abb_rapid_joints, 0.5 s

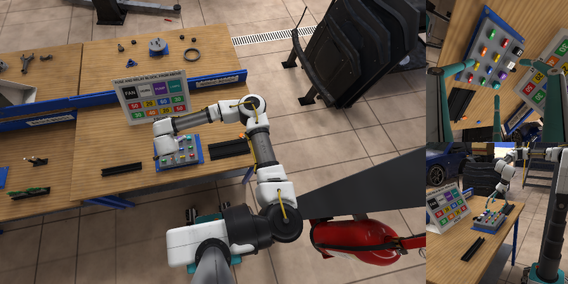R joints 89 8 -101 100 -115 80 -85, 476 121 152, 37 2 -93, 93 1 37, 120, tips 0 -66 199, 57 33 199, -58 33 200. Torso joints 494. Base. Camera 36 -14 1136, 40 -7 -91, -18 -98 0
MoveAbsJ [89.4,8.4,-100.5,100.3,-115.0,80.2,-85.0], vmax, fine, tool0;
g_MoveTo 119.9;
Set_thumb [0.0,-66.2,199.4];
Set_index [56.9,33.3,199.2];
Set_middle [-58.0,33.5,199.5];
Set_torso [493.8];
Set_base [0.0,0.0,0.0];

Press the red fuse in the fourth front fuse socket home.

Stop;
